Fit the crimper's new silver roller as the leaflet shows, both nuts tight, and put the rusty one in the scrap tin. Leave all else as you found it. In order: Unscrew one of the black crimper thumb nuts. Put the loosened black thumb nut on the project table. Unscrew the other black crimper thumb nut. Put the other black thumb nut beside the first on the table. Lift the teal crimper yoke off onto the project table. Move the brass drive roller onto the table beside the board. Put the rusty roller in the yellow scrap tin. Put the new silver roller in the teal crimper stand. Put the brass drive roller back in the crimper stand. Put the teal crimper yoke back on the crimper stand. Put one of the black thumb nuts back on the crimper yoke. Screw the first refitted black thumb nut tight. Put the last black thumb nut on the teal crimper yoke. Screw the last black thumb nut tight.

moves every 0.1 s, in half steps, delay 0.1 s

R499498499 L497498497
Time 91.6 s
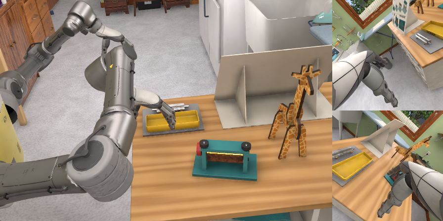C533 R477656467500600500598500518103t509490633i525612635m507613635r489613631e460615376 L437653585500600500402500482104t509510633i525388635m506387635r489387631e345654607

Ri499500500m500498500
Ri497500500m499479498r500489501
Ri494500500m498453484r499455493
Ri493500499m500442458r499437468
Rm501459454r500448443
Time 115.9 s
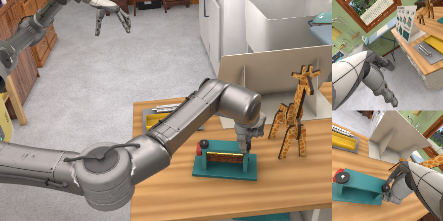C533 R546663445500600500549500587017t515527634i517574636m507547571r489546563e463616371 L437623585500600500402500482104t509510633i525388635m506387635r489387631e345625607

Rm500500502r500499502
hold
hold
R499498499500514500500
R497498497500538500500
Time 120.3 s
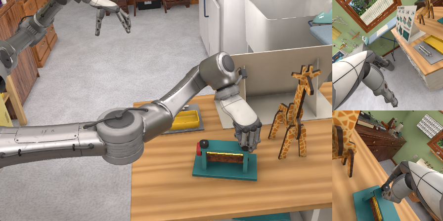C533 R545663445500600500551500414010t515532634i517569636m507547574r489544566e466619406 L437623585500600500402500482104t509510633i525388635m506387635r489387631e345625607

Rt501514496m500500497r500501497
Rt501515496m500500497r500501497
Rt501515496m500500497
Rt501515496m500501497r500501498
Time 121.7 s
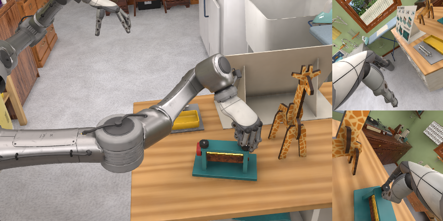C533 R545663444500600500567500426011t515531634i517569636m507549567r489547560e466619397 L437623585500600500402500482104t509510633i525388635m506387635r489387631e345624607

R499498499500468500500t501515496
R497498497501468501500t501515496
R497498497503468500500t501515496
R499498499501468499500t501515496
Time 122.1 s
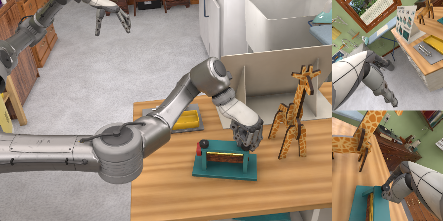C533 R545663444500600500582500443011t515532634i517569636m507549567r489547560e466620389 L437623585500600500402500482104t509510633i525388635m506387635r489387631e345625607

R497498497500470500500t501515496
R497498497500470500500t501515496
R499498499503468500500t501515496
R497498497503468500500t501515496
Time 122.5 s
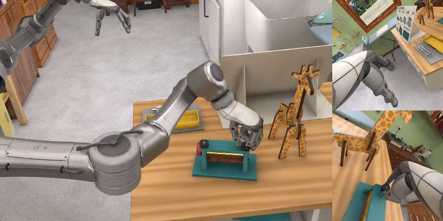C533 R545663445500600500593500463011t515532634i517569636m507549567r489547560e465620383 L437623585500600500402500482104t509510633i525388635m506387635r489387631e345625607

R497498497500468500500t501515496
R499498499500468500500t501515496
R499498499501468501500t501515496
R497498497503470500500t501515496
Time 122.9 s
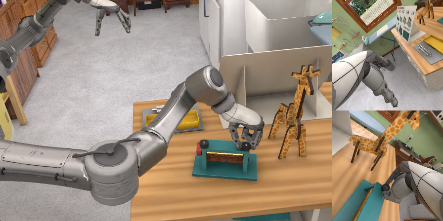C533 R546663445500600500599500486011t515532634i517569636m507549567r489547560e464620377 L437623585500600500402500482104t509510633i525388635m506387635r489387631e345625607

R499498496501474499500t501515496
Rt501515496
R497498497500496500500t501515496
Rt501515496
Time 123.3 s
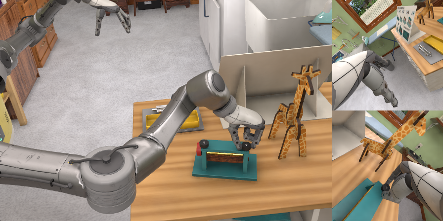C533 R546663444500600500600500501011t515531634i517569636m507549567r489547560e463621374 L437623585500600500402500482104t509510633i525388635m506387635r489387631e345625607

Rt501515496
R499498499501488501500t501515496
R499498499501460501500t501515496
R497498497500438500500t501515496
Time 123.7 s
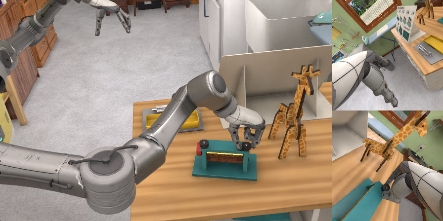C533 R546663445499600500599501513011t515531634i517569636m507549567r489547560e463620372 L437623585500600500402500482104t509510633i525388635m506387635r489387631e345625607

R497498497501428499500t501515496
R497498497503426500500t501515496
R499498499503428500500t501515496
R500496497500428500500t501514496
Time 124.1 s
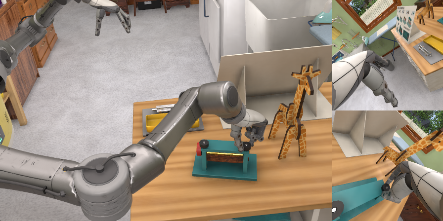C533 R546663445500600500579500561011t515532634i517569636m507549567r489547560e462619368 L437623585500600500402500482104t509510633i525388635m506387635r489387631e345625607

R499496499500430500500t501515496
R499498499501430501500t501515496
R499496499503436500500t501515496
R497496497503458500500t501515496
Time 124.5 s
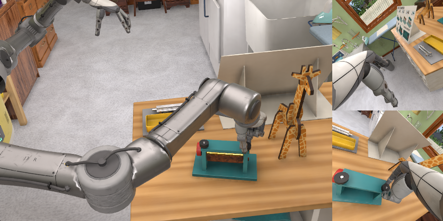C533 R546663445500600500540500592011t515531634i517569636m507549567r489547560e464619375 L437623585500600500402500482104t509510633i525388635m506387635r489387631e345625607

R497496497500484500500t501515496
Rt501515496
Rt501515496
R497498497t501515496
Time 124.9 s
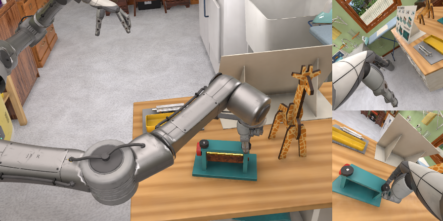C533 R546663445500600500533500594011t515531634i517569636m507549567r489547560e464618377 L437623585500600500402500482104t509510633i525388635m506387635r489387631e345625607

Rt501515496
R497496497t501515496
Rt501515496
R497494497t501515495
Rt501515496
R497498497t501515496
Rt501515496
Rt501515496
Rt501515496
Rt501515496
Rt501515496
Rt501515496
Rt501515496
Rt501515496
Rt501515496
Rt501515496
Rt501515496
Rt501515496
Rt501515496
Rt501515496
Rt501515496
Rt501515496
Rt501515496
Rt501515496
Rt501515496
R497498497t501513497i502485496
Rt501506499i501493499
Rt500499500i500500499
Ri500500499
Rt500499500i500500499
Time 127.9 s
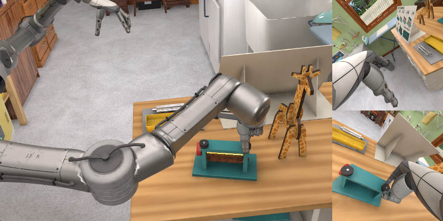C533 R546663445500600500533500594013t515530634i517571636m507549567r489547560e464618377 L437623585500600500402500482104t509510633i525388635m506387635r489387631e345625607

Rt500499500i500501500
Rt500498500i500501500
Rt500498499i500502500
Rt500499500
Rm500499503r500499503
Rm500499506r500499505
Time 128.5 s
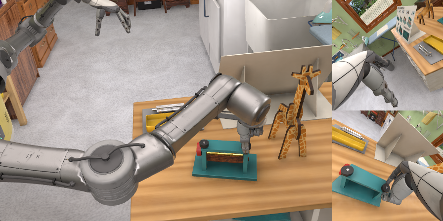C533 R546663445500600500533500594017t515528634i517573635m507549568r489547561e464618377 L437623585500600500402500482104t509510633i525388635m506387635r489387631e345625607

Rm500499506r500499506
Rr500499506
Rm500498505r500498505
R497498497500518500500r500498504
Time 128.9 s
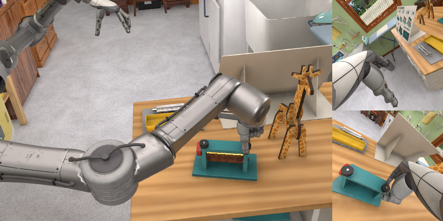C533 R546663445500600500533500594016t515528634i517574635m507547575r489545569e464618377 L437623585500600500402500482104t509510633i525388635m506387635r489387631e345625607

R497498497500544500500m500499504
R496498499500560500500
R496498499501564499500m500501502r500500501
R496500499501562499500
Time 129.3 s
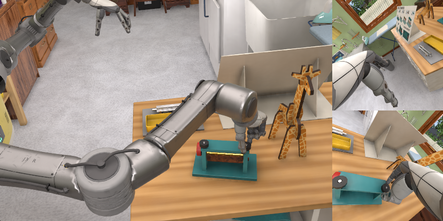C533 R546662445500600500566501575015t515528634i517574635m507546578r489544571e462619369 L437623585500600500402500482104t509510633i525388635m506387635r489387631e345625607

R497500500500562500500m500501502
R497500500500564500500
R497498500501564499500
R497498500501562499500
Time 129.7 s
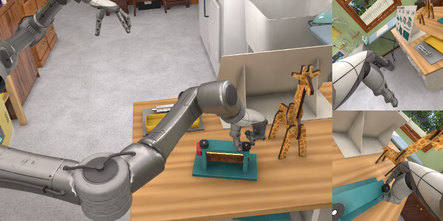C533 R545663445500600500593500538016t515528634i517574635m507547580r489544571e462620369 L437623585500600500402500482104t509510633i525388635m506387635r489387631e345625607

R499498499500544500500
R499500499499520499500
hold
hold
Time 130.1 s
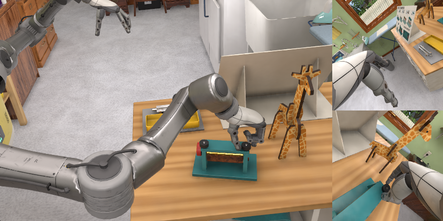C533 R546663445500600500598500518016t515528634i517574635m507547580r489544571e463621371 L437623585500600500402500482104t509510633i525388635m506387635r489387631e345625607

hold
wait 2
Rt501503500i500498500
Rt501506500i500495500
hold
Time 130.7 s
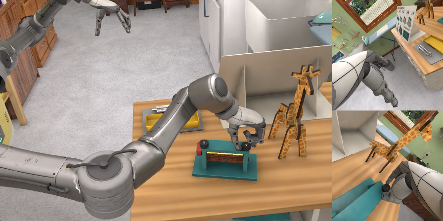C533 R546663445500600500598500519013t515530634i517572636m507547580r489544571e463621371 L437623585500600500402500482104t509510633i525388635m506387635r489387631e345625607

Rt500500499i500495500
Rt500504499i500496499
Rt501510497i501491497m500500498r500500498
Rt502515496i502487495m500500496r500500497
Rt502516496i502486496r500500497
Rt502515496m500500497r500500497
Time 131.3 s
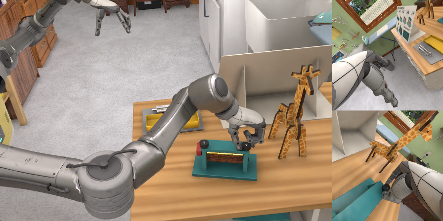C533 R546663445500600500598500519010t515531634i517569635m507547577r489544569e463621371 L437623585500600500402500482104t509510633i525388635m506387635r489387631e345625607

Rt501515496m500500497r500500497
Rt501515496m500500497r500500497
Rt501515496m500500497r500500497
Rt501515496m500500497r500501497
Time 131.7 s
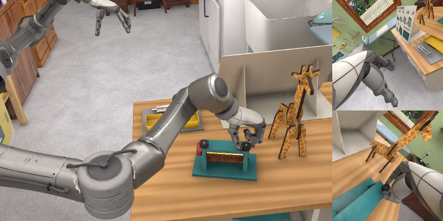C533 R546663445500600500598500519010t515531634i517569635m507547574r489544565e463621371 L437623585500600500402500482104t509510633i525388635m506387635r489387631e345625607

Rt501515496m500500497r500501497
Rt501515496m500500497r500501497
Rt501515496m500501497r500501498
Rt501515496
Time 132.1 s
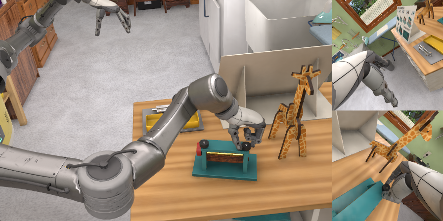C533 R546663445500600500598500519010t515531634i517569635m507547570r489545562e463621371 L437623585500600500402500482104t509510633i525388635m506387635r489387631e345625607

Rt501515496m500501498r500502499
Rt501515496m500501499
Rt501515496
R497498497500492500500t501515496
R497498497501470501500t501515496
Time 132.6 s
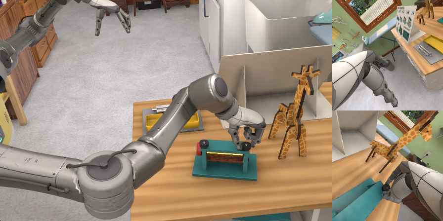C533 R546663445500600500598500519011t515531634i517569635m507549568r489547560e463621371 L437623585500600500402500482104t509510633i525388635m506387635r489387631e345625607

R497498497500448503500t501515496
R499498496500438500500t501515496
R497496497501436499500t501514496
R499496496500436500500t501515496
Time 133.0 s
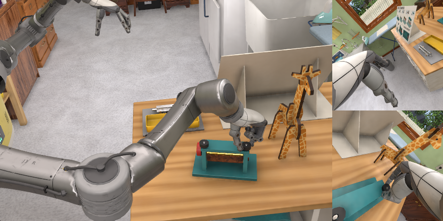C533 R545663445500600500585500553011t515532634i517570635m507549568r489547560e462620368 L437623585500600500402500482104t509510633i525388635m506387635r489387631e345625607

R499498496500436500500t501514496
R499496499501436501500t501514496
R499496499501436501500t501514496
R499496499501444501500t501514496
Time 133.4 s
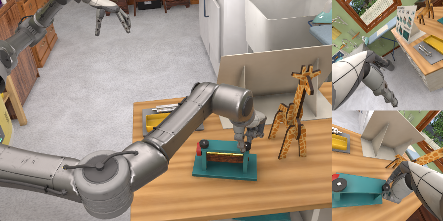C533 R545663445500600499552501586011t515531634i517569635m507549568r489547560e463619373 L437623585500600500402500482104t509510633i525388635m506387635r489387631e345625607

R499496499500468500500t501515496
R497496497500488500500t501515496
Rt501515496
Rt501515496
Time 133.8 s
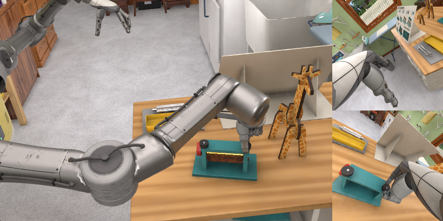C533 R545663445500600500533500594011t515532634i517570635m507549568r489547560e464619376 L437623585500600500402500482104t509510633i525388635m506387635r489387631e345625607

R497498497t501514496
Rt501514496
R497496497t501514496
Rt501514496
R497494497t501514496
Rt501514496
R497494497t501514496
R497498497t501514496
Rt501514496
Rt501514496
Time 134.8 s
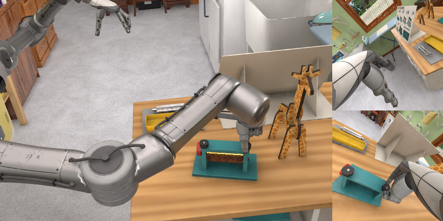C533 R545663445500600500533500594012t515531634i517570636m507549568r489547560e464619376 L437623585500600500402500482104t509510633i525388635m506387635r489387631e345625607

Rt501514496
Rt501514496
Rt501514496
Rt501514496
Rt501514496
Rt501514496
Rt501515496
Rt501515496
Rt501515496
Rt501515496
Rt501514496
Rt501514496
Rt501514496
Rt501514496
Rt501515496
Rt501515496
Rt501514496
R497498497t501507498i501493498
Rt500499500i500499500
Ri500501500
hold
Rt500499500i500501500
hold
Rt500498500i500502500
hold
Ri500501500m500500501
Rm500499506r500498505
hold
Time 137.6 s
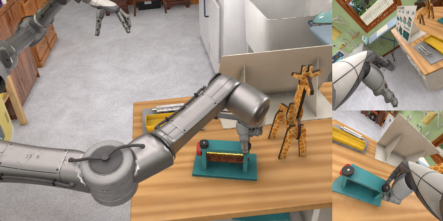C533 R545663445500600500533501594016t515528634i516574636m507548569r489546561e464619376 L437623585500600500402500482104t509510633i525388635m506387635r489387631e345625607

Rm500500506r500499506
Rm500500502r500499506
Rm500500502
R497498497500514500500m500500502r500499504
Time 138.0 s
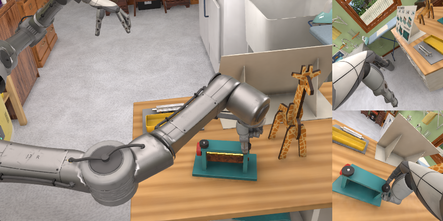C533 R545663445500600500533501594016t515528634i516574636m507548575r489544569e464619376 L437623585500600500402500482104t509510633i525388635m506387635r489387631e345625607

R499498499500538500500r500499502
R497498497500556500500m499500502
R497500497500564500500m499500502
R497500497501564499500m500500502
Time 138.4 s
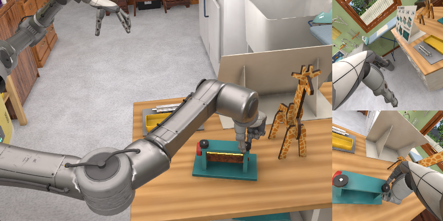C533 R545662445499600499564501577016t515528634i517574636m507547577r489543571e462619370 L437623585500600500402500482104t509510633i525388635m506387635r489387631e345625607

R499500499501562499500m500500502
R499498499501562499500m500500502
R497498500500564500500
R497500500500564500500m500500501
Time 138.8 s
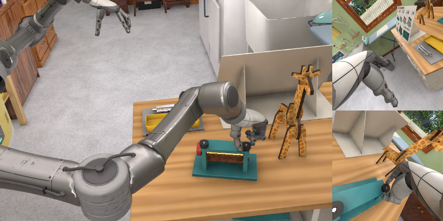C533 R545663445499600500592501540016t515528634i517574636m507547579r489543571e462620369 L437623585500600500402500482104t509510633i525388635m506387635r489387631e345625607

R500498500499564499500
R499498499499564499500
R499498499500564500500
R499500499499562501500
